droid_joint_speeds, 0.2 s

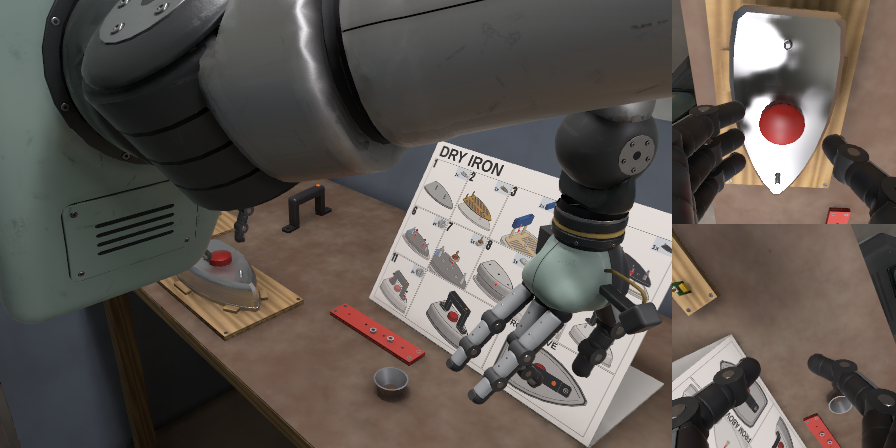R joints 126 63 -133 134 -72 4 1, 381 -310 178, 0 0 -100, -90 43 0, 36, tips 0 -28 145, 23 102 130, 0 26 146, -23 102 129. L joints 103 67 -124 136 -70 -12 -24, 335 299 100, 0 -1 -100, 100 0 0, 60, tips 0 39 145, 23 -38 147, 0 -38 147, -23 -38 147. Torso joints 774. Base. Camera -77 -510 550, 58 69 -43, 76 -65 -1

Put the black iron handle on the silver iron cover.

[0.03, 0.00, 0.02, 0.01, -0.03, 0.04, 0.01, 0.71, 0.000, 0.000, 0.000, 0.000, 0.000, 0.000, 0.000, 0.000, 0.000, 0.000, 0.000, 0.000, 0.31, 0.05, 0.06, 0.19, -0.23, 0.23, 0.17, 0.52, 0.000, 0.000, 0.000, 0.000, 0.000, 0.000, 0.000, 0.000, 0.000, 0.000, 0.000, 0.000, -0.014, 0.000, 0.000, 0.00]
